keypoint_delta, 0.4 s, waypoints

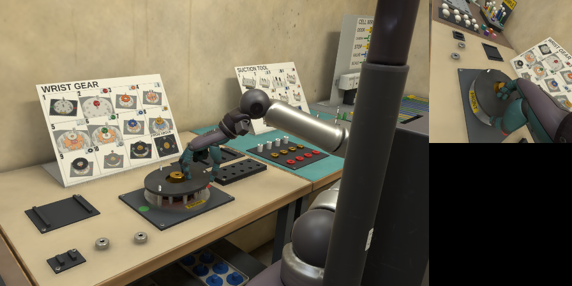R -19 412 882, -8 100 -1, -100 -8 6, 44, tips 16 17 124, 24 75 125, 6 77 125, -10 43 55, -22 42 51. Base. Camera 1338, 2 34 94, 100 -5 0

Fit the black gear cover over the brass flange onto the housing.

R500497500486500502514501500t502540487i498479495m499478492r500500500l500500500
